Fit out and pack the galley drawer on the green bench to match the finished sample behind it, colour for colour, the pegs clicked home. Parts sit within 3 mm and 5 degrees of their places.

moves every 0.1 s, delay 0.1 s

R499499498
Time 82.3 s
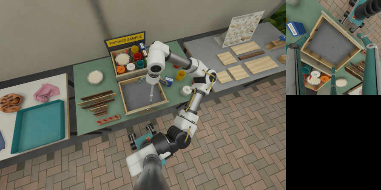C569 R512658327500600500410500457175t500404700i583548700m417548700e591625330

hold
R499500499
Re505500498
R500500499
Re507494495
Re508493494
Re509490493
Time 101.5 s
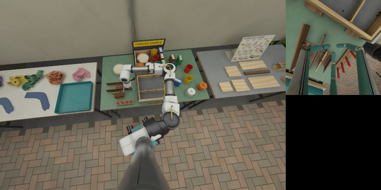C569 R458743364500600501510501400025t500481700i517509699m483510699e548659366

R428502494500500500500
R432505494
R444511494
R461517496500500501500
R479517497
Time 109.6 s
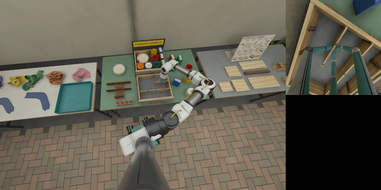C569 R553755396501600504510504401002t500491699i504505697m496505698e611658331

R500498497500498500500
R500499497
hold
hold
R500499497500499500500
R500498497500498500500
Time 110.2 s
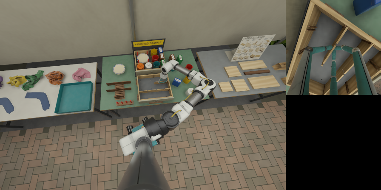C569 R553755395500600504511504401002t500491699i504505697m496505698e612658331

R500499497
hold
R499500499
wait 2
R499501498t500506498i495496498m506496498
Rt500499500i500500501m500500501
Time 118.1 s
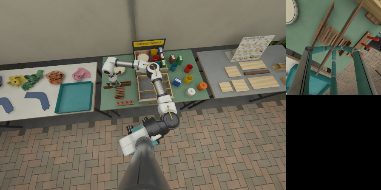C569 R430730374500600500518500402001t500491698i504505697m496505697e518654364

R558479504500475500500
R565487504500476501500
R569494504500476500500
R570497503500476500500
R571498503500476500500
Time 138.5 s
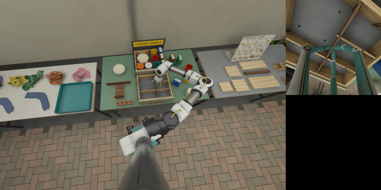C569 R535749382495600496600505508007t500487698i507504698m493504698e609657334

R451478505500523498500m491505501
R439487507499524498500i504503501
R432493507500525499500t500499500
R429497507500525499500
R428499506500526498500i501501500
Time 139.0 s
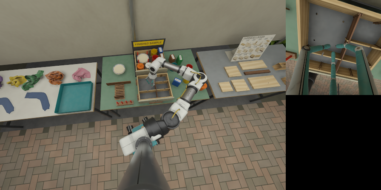C569 R518743385496600496598503480024t500481699i516509699m484509699e597657345

R428499506500526498500e442501534
R428498505500526499500
R428497504501526499500
R428497504501526499500
R427497505501527499500
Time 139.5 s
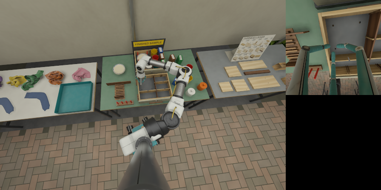C569 R487742388498600497583500444025t500481699i517510699m484509699e568658361

R427498506501527499500
R426499506501526499500
R427499506501526499500
R427498506501526499500
R427498506501525499500
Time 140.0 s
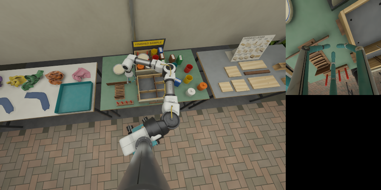C569 R461742391499600498559499420025t500481699i517510699m484509699e545659366

R427499506502523500500
R429504505502523500500
R435510505502524500500
R451517504502523500500
R469520502502520500500
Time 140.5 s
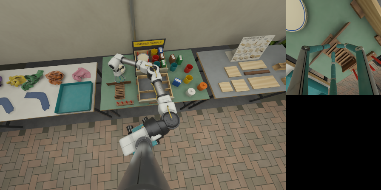C569 R430744395500600499526499403025t500481699i517510699m484509699e510662362

R486516501502513500500
R495508500501507500500
hold
hold
R500499498
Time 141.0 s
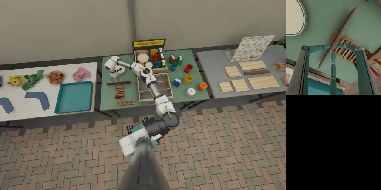C569 R425749396500600500511500401025t500481699i517510699m484509699e506664361

hold
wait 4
R501506498
R501514498
R501520498
R500519499t500502500i499499500m502499500
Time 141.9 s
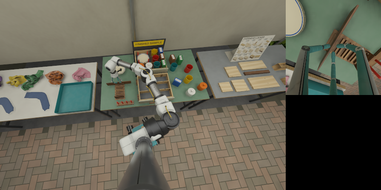C569 R425752395500600500511500401025t500481699i517510699m484509699e506665361

R500514499t500508500i494496500m507496500
R501509499t500502499i498498499m503499499
Rt500510497i487492495m513493495
Rt500503501i498499501m503499501
Rt500501502i500500502m500500502
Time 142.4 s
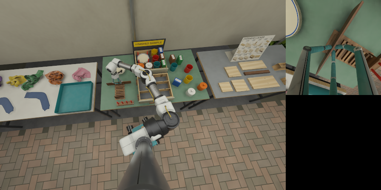C569 R425757395500600500511500401006t500489698i508505697m493505697e506668360

Rt500495501i501500502m494502502
R500494498t500508497i491494496m509494496
R500489498t500520493i478487490m523486490
R500482498t500527489i471483484m532482483
R500477498t500524490i475484486m525483486
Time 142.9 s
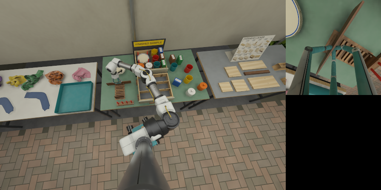C569 R426755395500600500511500401001t500490699i505504697m496504697e506668360

R499471498t500521492i479486489m521485489
R499467498t500518493i481487490m519486490
R500474498t500517494i482488492m518487491
R500485498t500516494i483489492m517488492
R500494499t500515494i484489492m516489492
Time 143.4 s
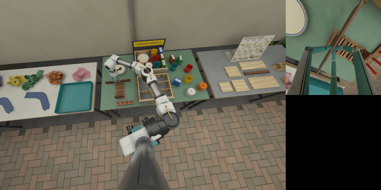C569 R426745395500600500511500401001t500491698i505504698m496504698e507662361

Rt500514495i485490493m515489493
Ri486491493m514489493
Rt500513495m514490493
R500492498500499500500i487491494m513490493
R500480498500497500500
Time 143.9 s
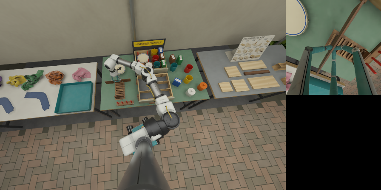C569 R426745395500600500511500401001t500490698i505504698m496504698e507662361

R502464498500493500500
R506449498500488500500
R514440498500483500500
R525437497500479500500
R539445495500477500500
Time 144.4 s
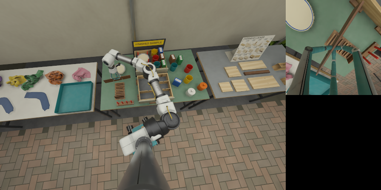C569 R428729395500600500525500403001t500490698i505504698m496504698e511655362

R553460494500476500500
R564476494499477500500
R571488494499479500500
R573494494499481499500e572497502
R573496493499482499500
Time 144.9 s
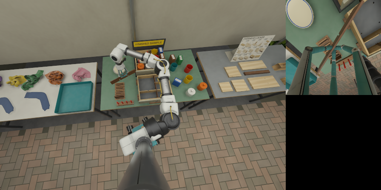C569 R451716393499600500554501416001t500490698i505504698m496504698e533648366

R572497493499482499500
R571497494499482499500
R571498495499482500500
R571498494499482500500
R571499493499482500500
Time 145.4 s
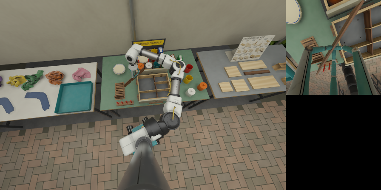C569 R480715391499600500573500432001t500490698i505504698m496504698e561647364

R571499492500482499500
R571498492500482499500
R571498493500482499500
R571498493499482500500
R571498493499482500500t500512496m514489493
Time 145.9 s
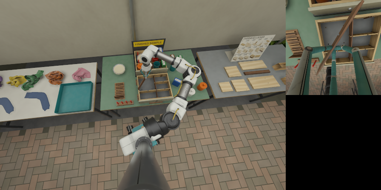C569 R508715389499600500588500452001t500490698i505504698m496504698e586649353

R572498493499483500500
R573498493500483499500m513490494
R573499493500482499500
R573501493500482499500i488492494m513491494
R569508493499481500500t500512496m512491494
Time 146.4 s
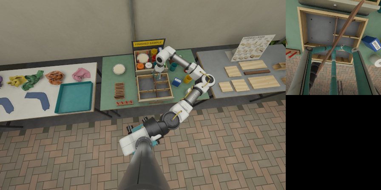C569 R537715387500600499597500475001t500490699i505504698m496504698e607651337

R564520493499479500500t500511496
R552535493500478500500i489492495
R536547494500480499500
R520549495500484500500
R508544497
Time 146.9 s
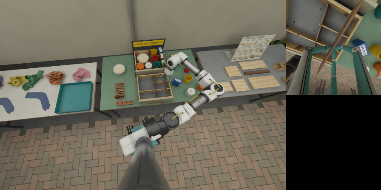C569 R559727385500600498600500503002t500490699i505504698m496504698e619653321

R503531498
R500517498
hold
R499500498501500500500
hold
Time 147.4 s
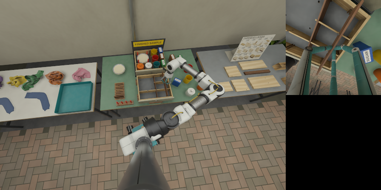C569 R560738384500600498600501509002t500490699i505504698m496504698e619654319

hold
R499500500500500501500
R499502501500500502500
R499504501
R499505500
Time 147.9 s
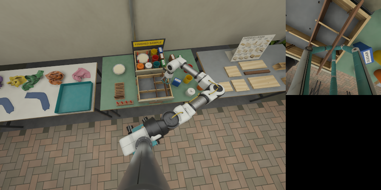C569 R560738384498600498600502509002t500490699i505504698m496504698e620654319

R499506499
R499507499
R499508499
R499508499
R500508497
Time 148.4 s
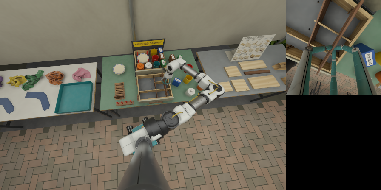C569 R560742385498600498600502509002t500490699i505504698m496504698e619654319

R500507495
R499505499
R498503504
R498505505
R499507503
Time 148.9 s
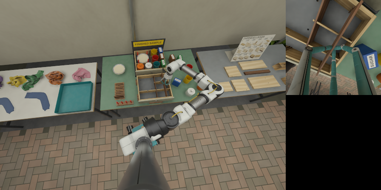C569 R560745385498600498600502509002t500490699i505504698m496504698e619654320

R500507497
R501506493
R501505494
R501504496
R500503500
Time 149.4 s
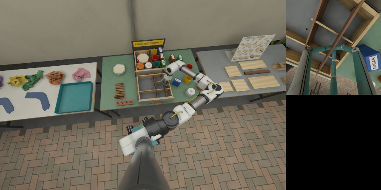C569 R560748384498600499600502509002t500490699i505504698m497504698e619655320

R499502504
R498503504
R498505502
R499504497
R499503494
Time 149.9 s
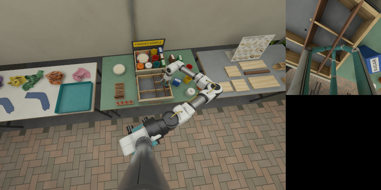C569 R560750385498600498600502509002t500490699i505504698m496504698e618655321

R500505493
R500507494
R500510497
R499511499500500500500
R499510499
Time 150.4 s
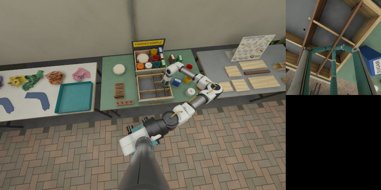C569 R560753384498600499600502509002t500490699i505504698m497504698e619655320

R499508499
hold
hold
Ri488492494
Rt500512496
hold
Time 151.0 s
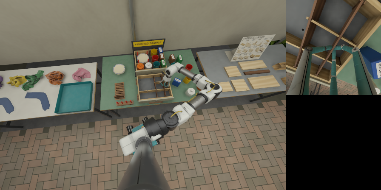C569 R560755385498600499600502509001t500490698i505504697m497504698e618656322

Ri487492494m513491494
Rt500506498i494496497m506495497
R500500499t500499500i500499500m500499500
R500499499i501500500m499500500
R500497499t500499500i501501500m499501500
R499489499t500499500i502501500m498501500
R498476499500501500500t500498500i502501500m498501500
R490468497500506500500t500495500i505502500m495502500
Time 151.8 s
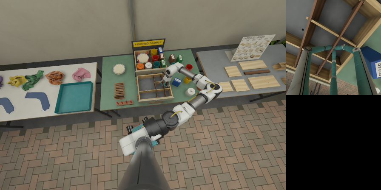C569 R560754385498600499600502509007t500487699i507506698m494506698e618656321

R477466493500514500500t500494500i507503501m492503501
R460472488500520499500i507503501m492503501
R445482483500521499500m494502501
R435490481500521499500t500499501i502501501
R431496480500521499500
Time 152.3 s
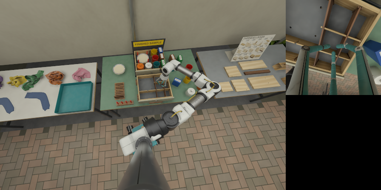C569 R547743382498600499599502489024t500481699i516509699m484509699e616655324

R430498480499521500500
R430499480499522500500i501500500e463508539
R430498480500522500500e460505539
R430497480500522500500
R429496480500522500500
